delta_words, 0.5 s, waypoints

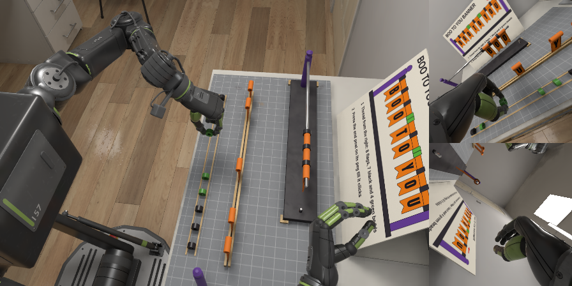R 219 606 257, 91 -12 40, -42 -27 87, 6, tips 15 36 124, 21 58 125, 4 58 125, -13 58 122, -28 60 109. L -66 744 579, 0 100 0, -99 0 16, 7, tips 15 -30 124, 16 -59 125, 6 -45 63, -10 -42 56, -22 -42 51. Base. Camera 844, -6 81 59, 100 7 0

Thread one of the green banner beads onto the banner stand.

R right 1 down 1 open 1i500499500m500500500r500500500l500500500 L right 55 up 33 near 74 tipaway 0 close 7t501489497i502511497m500500500r500500500l500500500
